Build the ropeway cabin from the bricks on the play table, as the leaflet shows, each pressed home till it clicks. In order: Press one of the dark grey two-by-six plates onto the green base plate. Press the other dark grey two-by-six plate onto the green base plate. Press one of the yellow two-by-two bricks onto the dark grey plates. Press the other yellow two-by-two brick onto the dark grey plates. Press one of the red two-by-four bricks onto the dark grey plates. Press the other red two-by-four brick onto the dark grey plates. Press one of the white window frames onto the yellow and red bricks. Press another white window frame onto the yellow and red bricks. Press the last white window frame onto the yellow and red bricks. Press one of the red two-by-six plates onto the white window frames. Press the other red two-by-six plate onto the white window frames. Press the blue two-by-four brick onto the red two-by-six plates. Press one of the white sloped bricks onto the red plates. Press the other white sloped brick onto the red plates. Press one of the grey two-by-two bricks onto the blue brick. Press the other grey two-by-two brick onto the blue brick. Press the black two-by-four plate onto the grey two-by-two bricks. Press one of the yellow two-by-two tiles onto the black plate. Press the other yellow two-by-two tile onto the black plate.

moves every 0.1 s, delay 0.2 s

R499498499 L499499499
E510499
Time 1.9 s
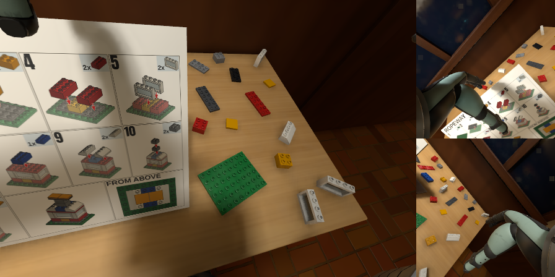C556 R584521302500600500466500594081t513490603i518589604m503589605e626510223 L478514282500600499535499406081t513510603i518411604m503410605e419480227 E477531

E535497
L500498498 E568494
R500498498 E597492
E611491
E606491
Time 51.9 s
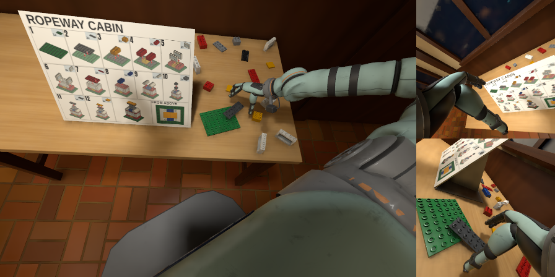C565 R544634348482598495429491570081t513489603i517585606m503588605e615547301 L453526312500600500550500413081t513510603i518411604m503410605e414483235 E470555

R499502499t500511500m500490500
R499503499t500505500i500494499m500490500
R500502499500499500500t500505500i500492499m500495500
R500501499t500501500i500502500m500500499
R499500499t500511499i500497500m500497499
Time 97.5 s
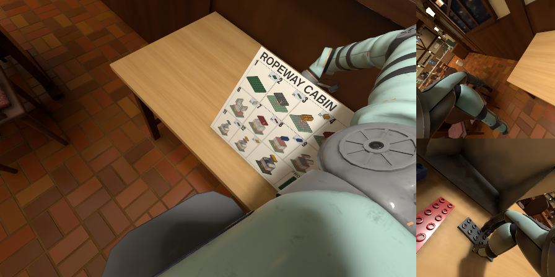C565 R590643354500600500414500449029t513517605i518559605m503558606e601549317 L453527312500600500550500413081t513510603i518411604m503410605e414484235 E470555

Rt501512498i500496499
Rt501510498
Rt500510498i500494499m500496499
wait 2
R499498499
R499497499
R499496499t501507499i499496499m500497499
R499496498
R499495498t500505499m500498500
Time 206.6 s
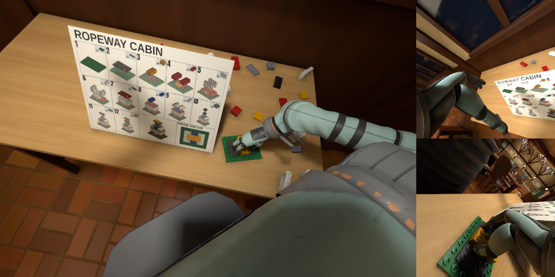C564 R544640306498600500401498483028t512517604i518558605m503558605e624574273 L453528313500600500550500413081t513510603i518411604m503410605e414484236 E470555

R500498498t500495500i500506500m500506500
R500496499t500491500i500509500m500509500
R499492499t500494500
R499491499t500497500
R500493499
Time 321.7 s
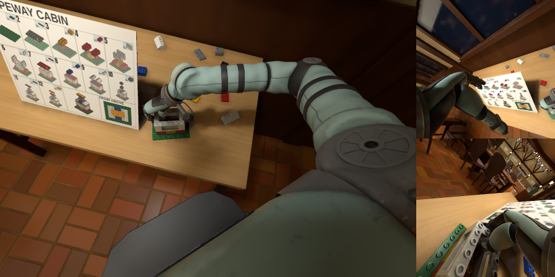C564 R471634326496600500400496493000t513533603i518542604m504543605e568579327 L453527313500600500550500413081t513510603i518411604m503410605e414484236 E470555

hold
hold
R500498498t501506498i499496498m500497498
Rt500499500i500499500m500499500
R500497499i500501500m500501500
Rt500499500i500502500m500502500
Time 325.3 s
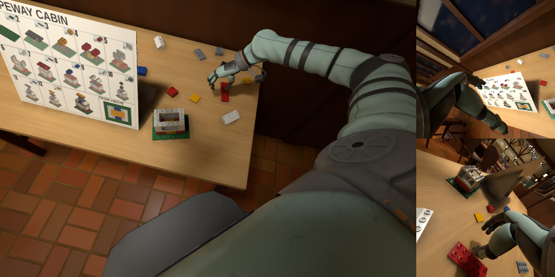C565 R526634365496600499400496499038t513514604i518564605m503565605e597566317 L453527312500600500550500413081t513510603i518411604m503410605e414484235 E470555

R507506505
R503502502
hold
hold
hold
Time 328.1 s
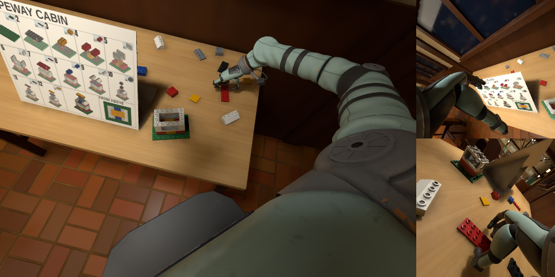C565 R532643371500600500400500501030t513509594i513567591m505537562e594572317 L453527312500600500550500413081t513510603i518411604m503410605e414484235 E470555

Rt500500498i500501500m500500501
R500499499t500499499m500500501
R499502499
R499505499
R500506499e496503503
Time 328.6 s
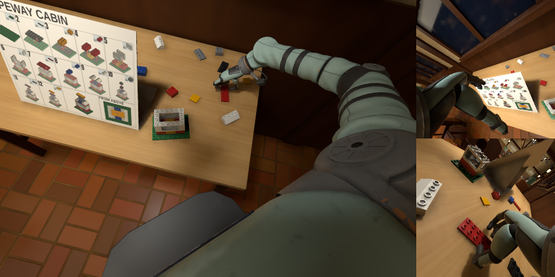C565 R532644371500600501400500501025t513513591i513565591m505537562e594572317 L453527312500600500550500413081t513510603i518411604m503410605e414484235 E470555

R500504498
R500501499
hold
hold
hold
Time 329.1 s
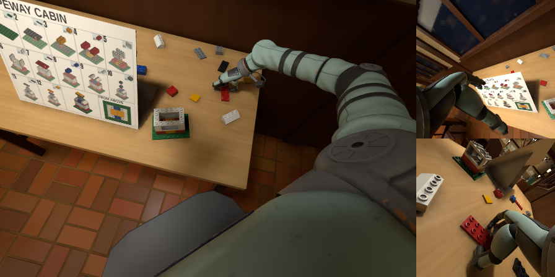C565 R532646370500600501400500501027t513512591i513566591m506537562e593572317 L453526312500600500550500413081t513510603i518411604m503410605e414484235 E470555

hold
R500499498
R500500498
R500500499
R499500499
R500498499
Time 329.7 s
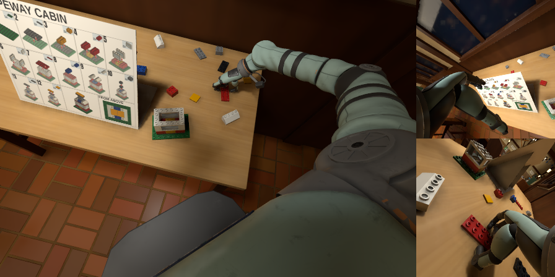C565 R532647370500600501400500501027t513512591i513566591m506537562e593573317 L453527312500600500550500413081t513510603i518411604m503410605e414484235 E470555

hold
hold
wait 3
Rt500504500i500496500
Rt500505500i500495500
Rt501504500
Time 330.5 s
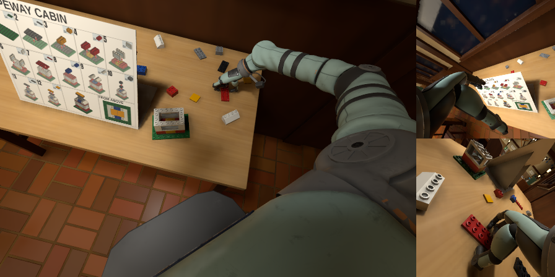C565 R532647370500600501400500501027t513512590i513566591m506537562e593573317 L453527312500600500550500413081t513510603i518411604m503410605e414484235 E470555

Rt501503500i501495500
Ri501495500
hold
Rt500498500i499500500
Rt500500499i500499499m500500499
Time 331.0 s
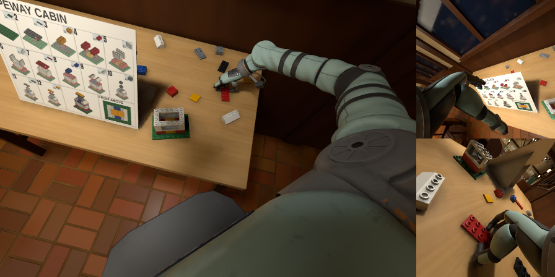C565 R532647370500600501400500501018t514517591i514559591m506537562e593573317 L453527312500600500550500413081t513510603i518411604m503410605e414484235 E470555

R499499499t500502499i500498499m500500497
Ri501497499
R500499498m500500497
R500500498t500502500i500497500m500500497
hold
Rm500500497
hold
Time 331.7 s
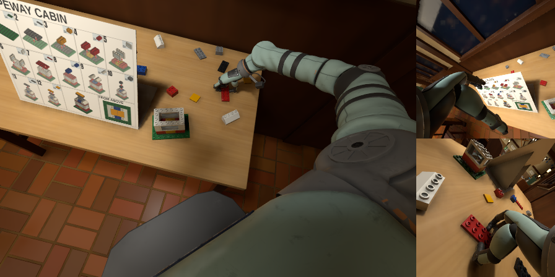C565 R532647370500600501400500501017t514518590i515558591m506537559e593573317 L453527312500600500550500413081t513510603i518411604m503410605e414484235 E470555

hold
R500499499
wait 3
R500493499
R500488500
R500485503500501500500t500502499i501495499
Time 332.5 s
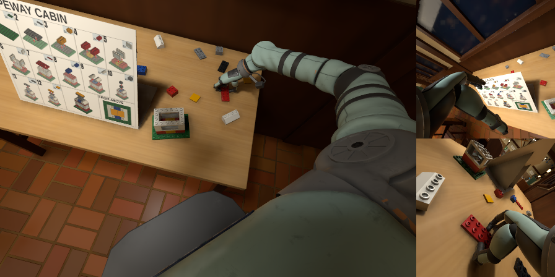C565 R532647370500600501400500501017t514518591i514558591m506537556e593573317 L453527312500600500550500413081t513510603i518411604m503410605e414484235 E470555

R500484508500504500500
R500485522500508500500
R500489535500512500500
R500494540500515500500
R500498541501516500500
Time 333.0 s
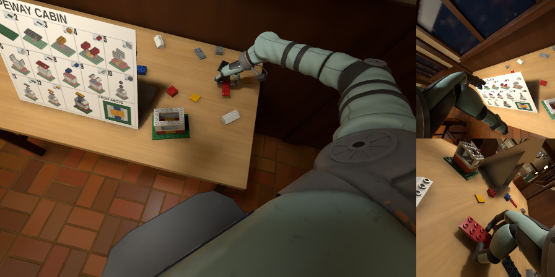C565 R532640376500600500400500507017t514518591i514558592m506537556e592570319 L453526312500600500550500413081t513510603i518411604m503410605e414484235 E470555

R500501540501515500500
R498503538501514499500
R498505526501510499500
R498506513501506499500
R499505504
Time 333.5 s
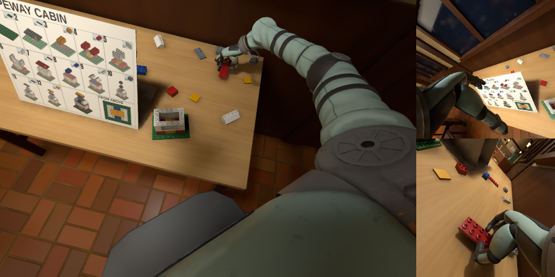C565 R532641398499600499406500534017t514518591i514558592m506537556e575574326 L453526312500600500550500413081t513510603i518411604m503410605e414484235 E470555

R500502500
R500500499501500500500
hold
hold
Ri500497499
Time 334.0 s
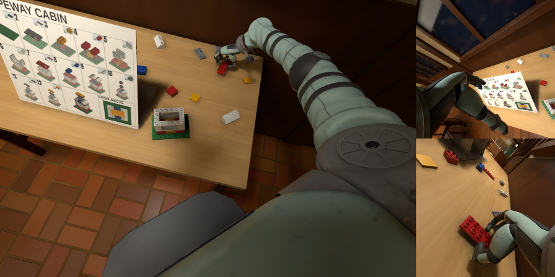C565 R532643402500600500408500539016t514518591i515558592m506537556e568575328 L453526312500600500550500413081t513510603i518411604m503410605e414484235 E470555

R499499498t500501500i500499500
Rt500499500i500501500
Rt500498500
Rt500497500i500502500
R500497498t500497500i500503500
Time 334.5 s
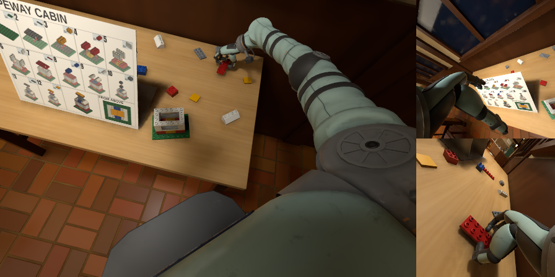C565 R532643402500600500408500539017t514518591i514558592m506537556e568575328 L453527312500600500550500413081t513510603i518411604m503410605e414484235 E470555

R500491498t499495500i499508500m500500501
R500484498t498495500i499508500m500500504
R500479497m500500505
R500478498t499498500m500500505
R500485498
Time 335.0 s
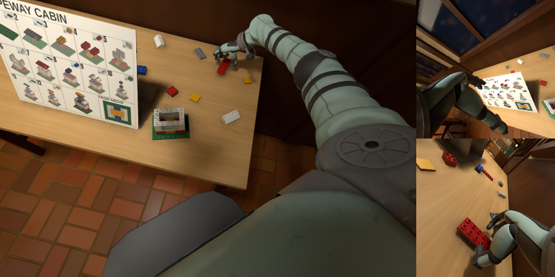C565 R532639402500600500408500539027t513512591i514566592m506537558e571574327 L453526312500600500550500413081t513510603i518411604m503410605e414484235 E470555

hold
hold
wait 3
R499497498
R499496498
hold
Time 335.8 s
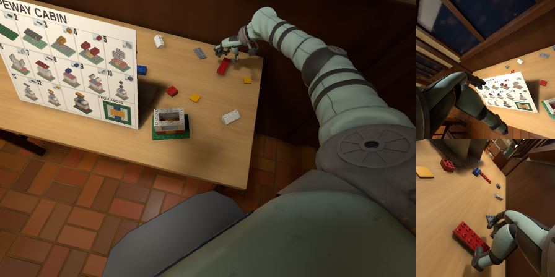C565 R532635402500600500408500539029t513511591i513567592m506537562e574571327 L453526312500600500550500413081t513510603i518411604m503410605e414484235 E470555

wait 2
Rt500500501i499501501m500500501
Rt501497506i500506507m499501510
Rt503490511i501514512m498508527
Rt501483512i503517511m498531540
Rt499482507i504513506m499550533
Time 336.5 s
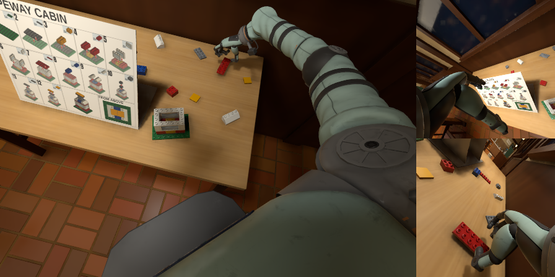C565 R532635402500600500408500539030t513510592i513569594m505536564e574571327 L453526312500600500550500413081t513510603i518411604m503410605e414484235 E470555

Rt500488502i504505502m500539518
Rt499495500i503503500m500524503
Rt499498499m500512499
Rt499499500
R500499497t499506502i500494501m500494500
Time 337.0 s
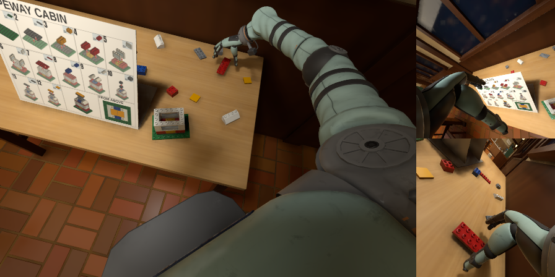C565 R532635402500600500408500539081t514490604i517588605m504582606e574571327 L453526312500600500550500413081t513510603i518411604m503410605e414484235 E470555

R500500496t500512502i500488501m500488500
R500502496t500513501i500489500
R500505497t500511500m500489500
R500507497i500494499m500489500
R500508498i500496500m500495500
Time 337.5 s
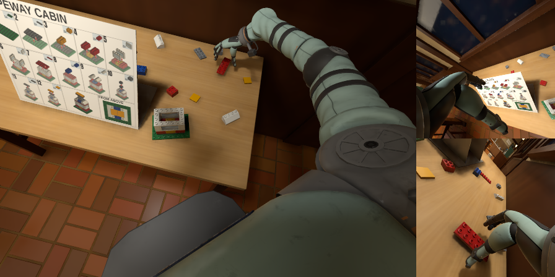C565 R532636401500600500408500539067t513498605i518577606m503578605e575572327 L453526312500600500550500413081t513510603i518411604m503410605e414484235 E470555

R500507498t500501498i500495500m500495500
R499504498t500506499i500495500
R500501498t500503500i500495500
R500499498t500504500
Rm500499500
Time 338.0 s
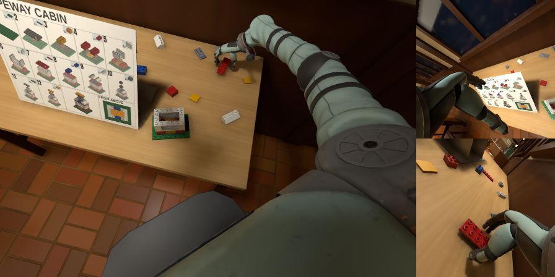C565 R532641401500600500408500539050t513507605i518570605m503568606e572574327 L453527312500600500550500413081t513510603i518411604m503410605e414484235 E470555

Rt500505500i500497500m500498500
Rt500501500i500499500m500499500
Rt500501500
R499499499i500501500m500501500
hold
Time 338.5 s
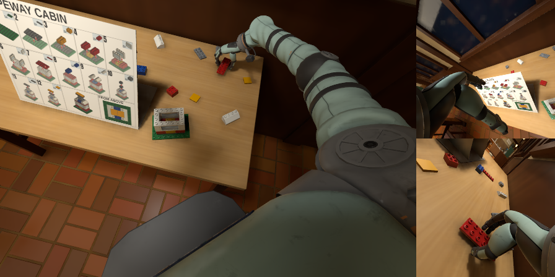C565 R532641401500600500408500539041t513512605i518565605m503566606e572575327 L453526312500600500550500413081t513510603i518411604m503410605e414484235 E470555

hold
R500498498
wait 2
Rt500503500i500497500m500497500
Rt500505500i500495500m500494500
Ri500495500
Rt500505500i500495500m500494500
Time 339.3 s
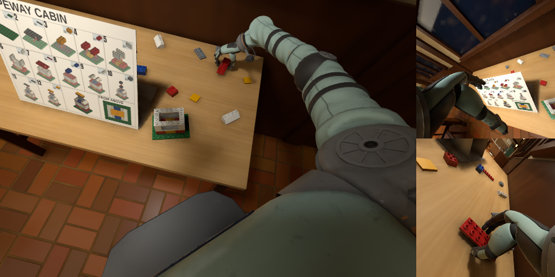C565 R532641401500600500408500539040t513513605i518565605m503565606e571575327 L453526312500600500550500413081t513510603i518411604m503410605e414484235 E470555

Rt500504500i500495500m500494500
Rt500504500i500495500m500494500
Rt499500500i500494500m500499500
Rt500506499i500497499m500498499
Rt501512497i500495498m500497498
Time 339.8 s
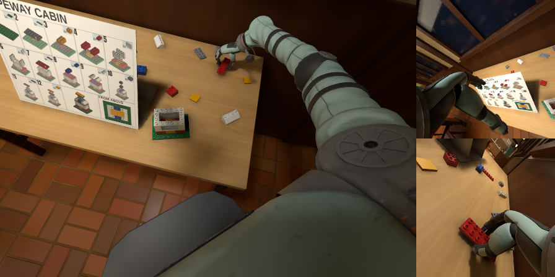C565 R532641401500600500408500539029t513517605i518558606m503558606e571575327 L453526312500600500550500413081t513510603i518411604m503410605e414484235 E470555

Rt501517496i499493498m500495498
hold
Ri499491498m500494498
Rt501514497
hold
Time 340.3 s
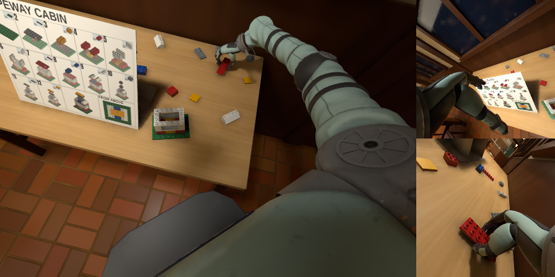C565 R532641401500600500408500539027t513519604i517558605m503558605e571575327 L453527312500600500550500413081t513510603i518411604m503410605e414484235 E470555

hold
hold
R499492498
R499485498e507490502
R496477495500502500500
R491470491500505500500
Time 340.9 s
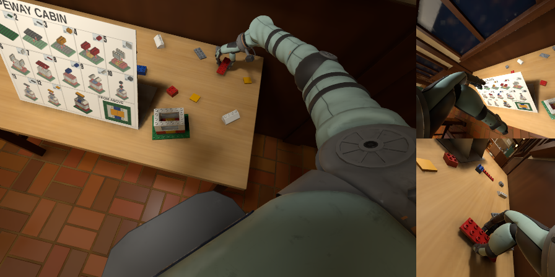C565 R532640401500600500408500539027t513519604i517558605m503558605e572574327 L453527312500600500550500413081t513510603i518411604m503410605e414484235 E470555

R484466485500509500500
R477467479500511500500
R474473477500512500500
R476479478500512501500
R482485483500509501500
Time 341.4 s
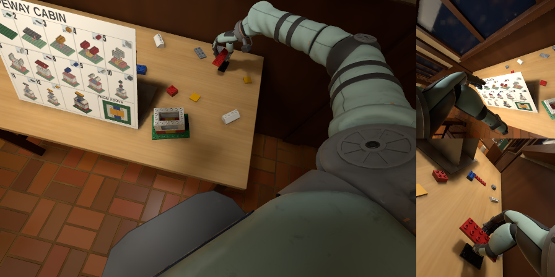C565 R525626395501600501413500550027t513519604i517558605m503558605e584561326 L453526312500600500550500413081t513510603i518411604m503410605e414483235 E470555

R488489489499506501500
R494493494
R498497497
hold
hold
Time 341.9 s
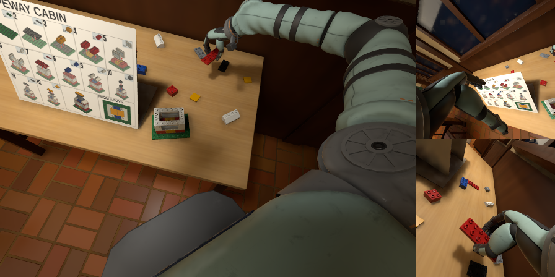C565 R517619388500600500422500562027t513519604i517558605m503558605e587554326 L453526312500600500550500413081t513510603i518411604m503410605e415483235 E470555

hold
hold
B500508494
B499521482
B498534471
B498545462
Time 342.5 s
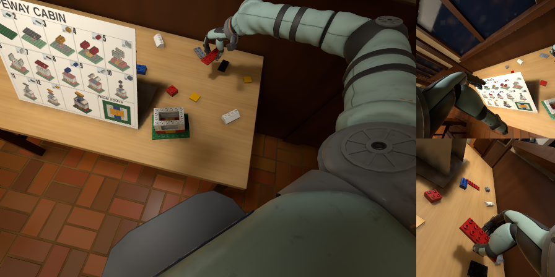C565 R516619388499600500422500562027t513519604i517558605m503558605e586554325 L453526312500600500550500413081t513510603i518411604m503410605e413483234 E470555

B499553455
B499558451
B499558450
B499554453
B498547460
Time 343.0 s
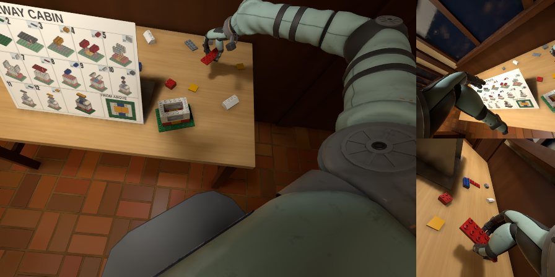C565 R516618388500600500422500562027t513519604i517558605m503558605e587554327 L453526312500600500550500413081t513510603i518411604m503410605e414484235 E470555

Rt500514497 B498537469
B499524480
B500510491
R503501501500500500500
hold
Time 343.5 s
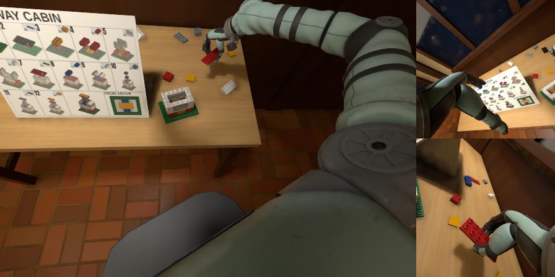C564 R517618389500600500422500562027t513519604i517558605m503558605e588554327 L454526312501600500550500413081t513510603i518411604m503410605e416484236 E470555

hold
hold
hold
hold
hold
